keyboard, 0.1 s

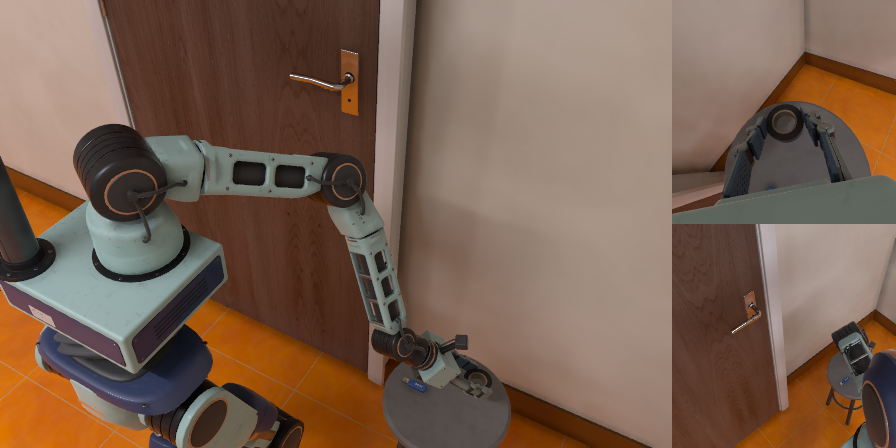R 290 1199 845, 68 71 19, 27 -1 -96, 59. Camera 1702, -1 66 75, 100 1 0

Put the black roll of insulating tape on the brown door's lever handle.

> x15
